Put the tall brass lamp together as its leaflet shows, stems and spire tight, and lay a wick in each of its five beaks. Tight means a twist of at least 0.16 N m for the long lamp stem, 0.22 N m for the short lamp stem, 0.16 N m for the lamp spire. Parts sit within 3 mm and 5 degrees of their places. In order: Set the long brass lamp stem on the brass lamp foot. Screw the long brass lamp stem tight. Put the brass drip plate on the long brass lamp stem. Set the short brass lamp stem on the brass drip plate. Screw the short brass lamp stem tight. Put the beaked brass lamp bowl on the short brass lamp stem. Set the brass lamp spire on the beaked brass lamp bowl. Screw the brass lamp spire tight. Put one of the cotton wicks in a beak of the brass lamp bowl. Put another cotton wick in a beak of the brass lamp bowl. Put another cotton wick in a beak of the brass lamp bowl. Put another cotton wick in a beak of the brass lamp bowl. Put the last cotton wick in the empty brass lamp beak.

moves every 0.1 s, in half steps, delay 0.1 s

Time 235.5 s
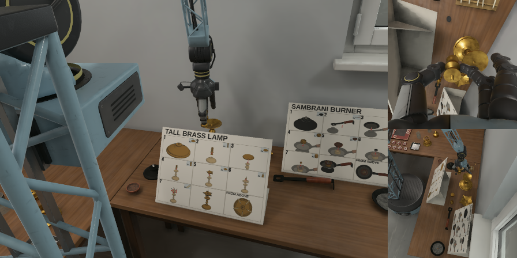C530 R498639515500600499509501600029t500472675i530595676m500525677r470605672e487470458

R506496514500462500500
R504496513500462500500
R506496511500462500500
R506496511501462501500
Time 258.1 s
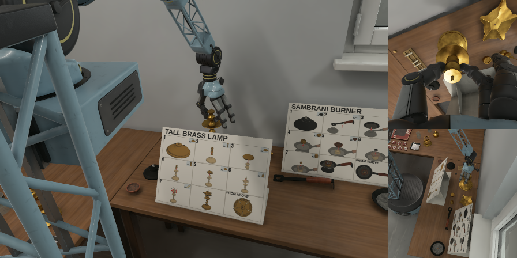C530 R506649533499600499570500429031t500472676i530596676m500526678r470594676e466491472

R501496501500566500500
R500498500499546499500
R500498500499528499500
R500498500500512500500
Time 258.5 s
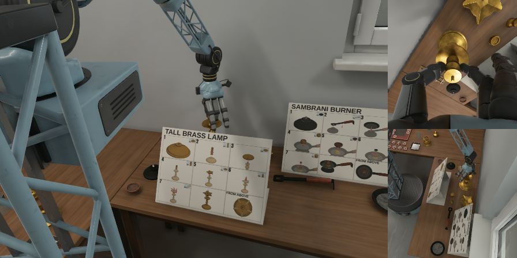C530 R506649533499600499533499406031t500472676i530596676m500527678r470594676e460493473

hold
hold
Rt500504499i500499500m500493498
Rt500501500i500499500m500499500
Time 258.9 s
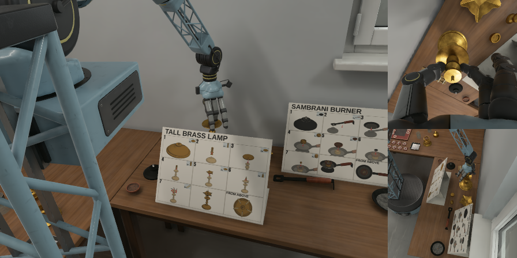C530 R506649533499600499530500405031t500472676i530596676m500527678r470594676e459493473

Rt500499500i500501500m500501500
Ri500501500
Rt500499500
Rt500498500m500500499
Rt500495500m500504500
Rt500494500i500514492m500506500r500514493
Ri500520487m500504500r500520489
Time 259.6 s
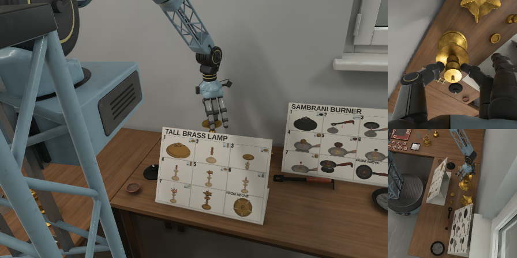C530 R506649533499600499530500405039t500468676i530597676m500531678r470595676e459493473

Ri500520487m500501500r500522486
R500500500500496500500i500515489r500516489
R500500500500490500500i500510493r500510492
R500498500500482500500i500506495r500506495
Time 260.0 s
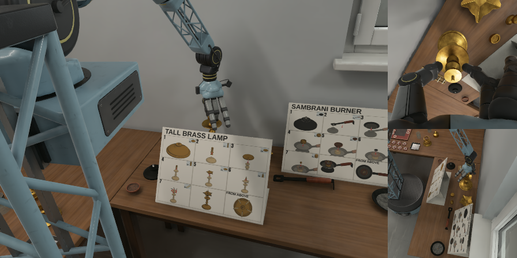C530 R506649533499600499532500405045t500465676i530620661m500533678r470620661e459493473

R501498499500474500500
R501500499500460500500r500502498
R500500500500444500500
R501500501500426500500
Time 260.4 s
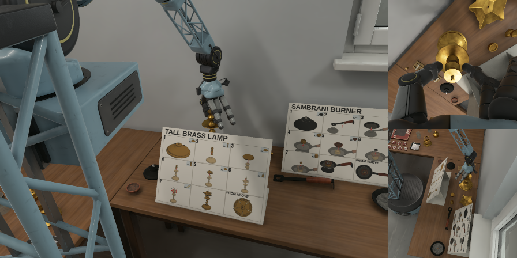C530 R506649533499600499554499416045t500465676i530624657m500533678r470624657e461492473

R500500500500410500500e544490487
R501500499501402501500
R500498500501398501500
R500498500500398500500
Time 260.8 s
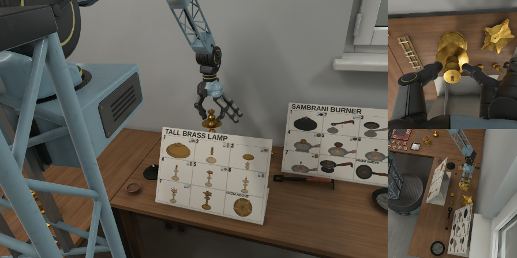C530 R506649533500600499595500468045t500465676i530624657m500533678r470624657e469490470

R497500500499396501500
R500500500500394503500
R501500499500394503500
R501500499501394501500
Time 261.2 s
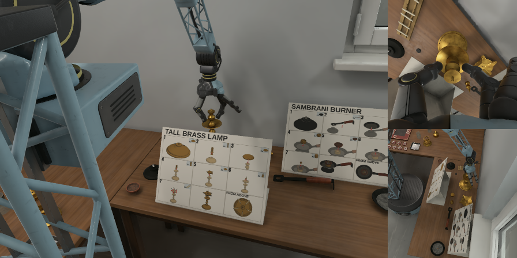C530 R506649534500600499590500544045t500465676i530624657m500533678r470624657e478489467

R499500501500394500500
R500498500500394500500
R501498499499396501500
R503500497500398503500
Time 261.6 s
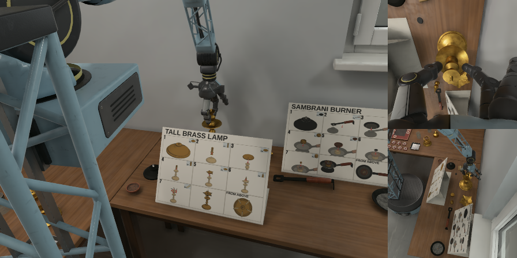C530 R506649534501600499532500595045t500465676i530624657m500533678r470624657e486490464

R500502500501400501500
R500500500501400501500
R497498500500400500500
R500498500500402500500
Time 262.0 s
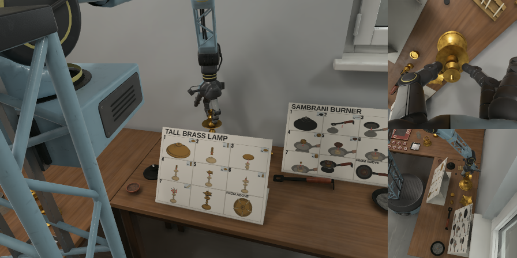C530 R506649534500600500458500591045t500465676i530624657m500533678r470624657e495491460

R500500500500404500500
R500500500500404500500e539518477
R499500499500404503500
R501500499500406503500
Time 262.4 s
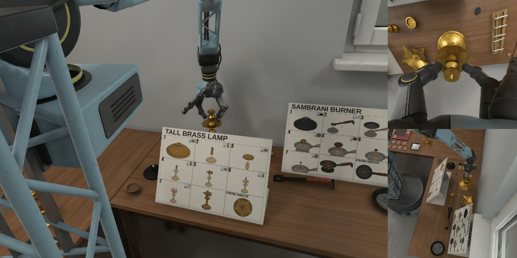C530 R506649534500600500409500540045t500465676i530624657m500533678r470624657e502494456

R501500501500408500500
R499502501500410500500
R499502499500412500500e532522479
R500500500501418501500
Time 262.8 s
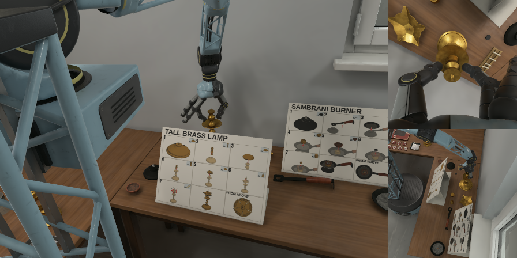C530 R506649534500600499404500474045t500465676i530624657m500533678r470624657e509498452

R503500500501426501500
R500502500500442500500
R499498501500458500500
R497498500500478500500
